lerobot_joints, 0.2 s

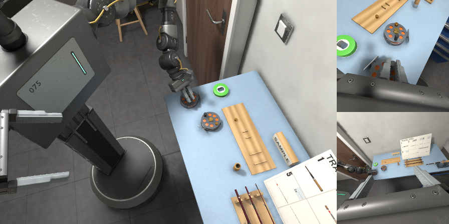R joints 131 55 -59 144 -69 21 -22, 366 -159 630, 54 61 -58, 75 -66 -1, 110. L joints 26 75 -88 126 12 -38 -116, 370 351 72, 60 -22 -77, -35 -94 0, 14. Torso joints 913. Base. Camera 643 -173 999, -31 39 -87, 87 49 -9
{"right_j1.pos": 131.2, "right_j2.pos": 54.5, "right_j3.pos": -59.0, "right_j4.pos": 143.6, "right_j5.pos": -68.7, "right_j6.pos": 21.2, "right_j7.pos": -22.3, "right_grip.pos": 100, "left_j1.pos": 26.3, "left_j2.pos": 75.1, "left_j3.pos": -88.2, "left_j4.pos": 126.4, "left_j5.pos": 12.3, "left_j6.pos": -37.5, "left_j7.pos": -116.1, "left_grip.pos": 12, "t1.pos": 912.9, "forward.pos": 0.0, "left.pos": 0.0, "turn_left.pos": 0.0}

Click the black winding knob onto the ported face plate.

{"right_j1.pos": 131.3, "right_j2.pos": 54.6, "right_j3.pos": -59.0, "right_j4.pos": 143.7, "right_j5.pos": -68.7, "right_j6.pos": 21.2, "right_j7.pos": -22.2, "right_grip.pos": 100, "left_j1.pos": 26.1, "left_j2.pos": 74.9, "left_j3.pos": -88.2, "left_j4.pos": 126.3, "left_j5.pos": 12.7, "left_j6.pos": -37.5, "left_j7.pos": -116.5, "left_grip.pos": 0, "t1.pos": 912.9, "forward.pos": 0.0, "left.pos": 0.0, "turn_left.pos": 0.0}
